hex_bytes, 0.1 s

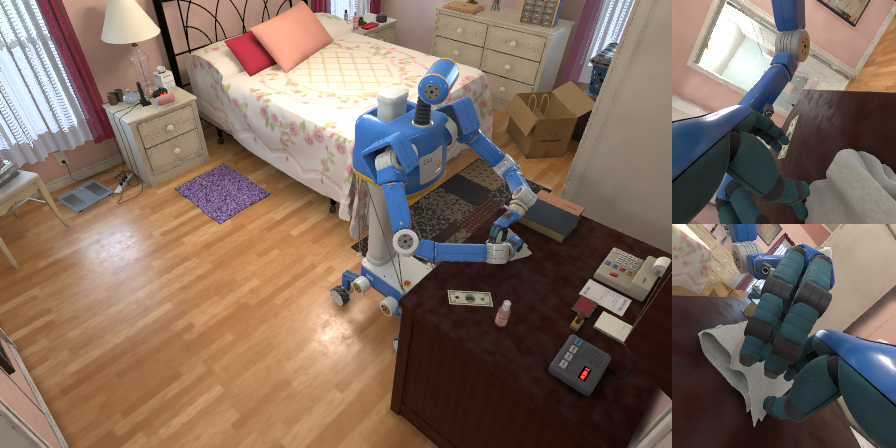R 675 1266 1263, 33 90 28, 67 -43 60, 34, tips 15 22 124, 21 71 125, 4 72 125. L 614 1231 1279, -14 87 -48, 76 41 51, 56, tips 15 -11 124, 21 -82 126, 4 -82 126. Base. Camera 2121, -1 66 76, 100 2 0

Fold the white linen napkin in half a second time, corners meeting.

80080080080080080093C80080080080080080080080080081881583680080080069E800800800800800800800800800800800800
